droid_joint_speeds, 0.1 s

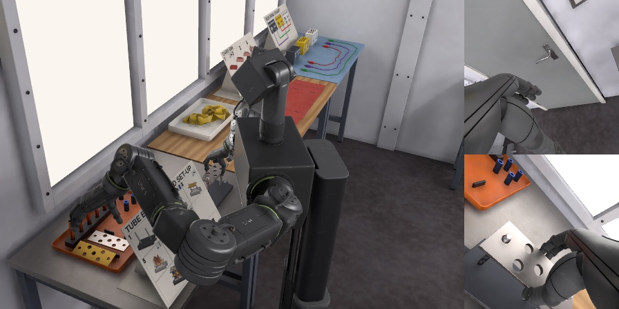R joints 34 119 -115 130 142 37 -39, 141 -501 976, -4 -5 -100, 86 -51 -1, 49, tips 13 12 105, 20 73 106, 5 73 105, -8 36 47, -18 35 42. L joints 118 52 -96 119 78 -81 68, 493 165 1297, 0 0 -100, -100 0 0, 81, tips 13 10 103, 18 -89 104, 3 -90 105, -11 -90 102, -24 -88 86. Torso joints 880. Base. Camera 319 1102 2071, -13 -84 -53, -99 12 4

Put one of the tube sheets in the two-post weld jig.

[0.03, -0.13, -0.05, -0.10, -0.01, 0.04, 0.03, 0.58, 0.000, 0.000, 0.000, 0.000, 0.000, 0.000, 0.000, 0.000, 0.000, 0.000, 0.000, 0.000, 0.000, 0.000, 0.000, 0.00, 0.00, 0.00, 0.00, 0.00, 0.00, 0.00, 0.00, 0.000, 0.000, 0.000, 0.000, 0.000, 0.000, 0.000, 0.000, 0.000, 0.000, 0.000, 0.000, 0.000, 0.000, 0.000, 0.000, 0.000, 0.000, 0.00]
